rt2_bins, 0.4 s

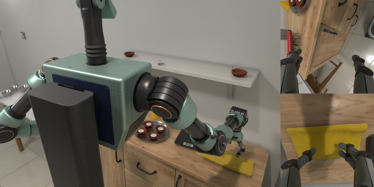R 560 -412 66, 0 0 -100, 10 99 0, 58, tips 0 -38 145, 12 37 146, -12 37 146. L 311 321 62, 59 0 -81, -80 -18 -58, 126, tips 0 75 146, 12 -74 146, -12 -74 146. Base. Camera -427 -441 834, 78 46 -43, 50 -87 -2

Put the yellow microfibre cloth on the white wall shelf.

0 127 129 109 128 128 128 138 128 128 128 128 128 128 128 128 128 128 128 128 128 128 128 0 128 128 128 128 128 128 128 128 128 128 128 128
